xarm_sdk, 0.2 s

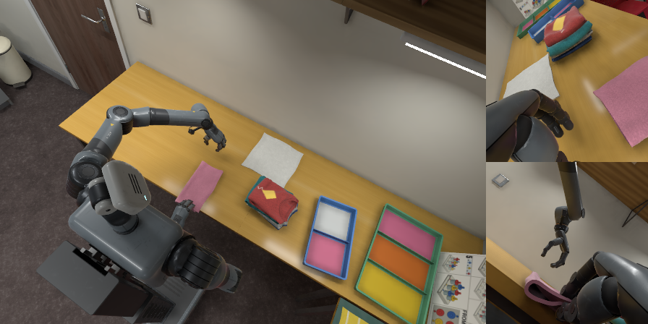R 327 42 836, 79 6 -61, 61 5 79, 0, tips 16 40 125, 24 55 126, 6 56 126, -13 49 122. L 635 110 910, -2 14 -99, -18 97 14, 43, tips 17 -17 123, 26 -77 125, 6 -77 124, -15 -77 121. Base. Camera -24 -319 2115, 48 18 -86, 52 -85 11
right.set_servo_cartesian([327.3, 42.2, 835.5, 127.8, 0.0, 94.6])
right.set_gripper_position(0)
right.move_thumb(16.2, 39.6, 124.6)
right.move_index(24.1, 54.7, 125.6)
right.move_middle(5.6, 55.5, 126.1)
right.move_ring(-12.7, 48.6, 121.6)
left.set_servo_cartesian([635.2, 110.2, 909.5, 171.8, 0.2, -169.6])
left.set_gripper_position(381)
left.move_thumb(16.7, -17.2, 123.2)
left.move_index(26.2, -76.5, 124.9)
left.move_middle(5.6, -76.9, 124.0)
left.move_ring(-15.3, -77.0, 121.1)
base.move(0.0, 0.0, 0.0)

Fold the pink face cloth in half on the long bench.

right.set_servo_cartesian([328.4, 42.4, 839.4, 128.0, 0.0, 94.5])
right.move_thumb(23.4, 81.7, 101.3)
right.move_index(22.1, 29.2, 113.0)
right.move_middle(5.6, 39.7, 118.1)
right.move_ring(-12.2, 47.7, 121.2)
left.set_servo_cartesian([635.3, 110.2, 909.5, 171.8, 0.2, -169.6])
left.set_gripper_position(386)
left.move_thumb(16.8, -17.0, 123.2)
left.move_index(26.3, -76.4, 124.9)
left.move_middle(5.6, -77.1, 124.0)
left.move_ring(-15.2, -77.1, 121.2)
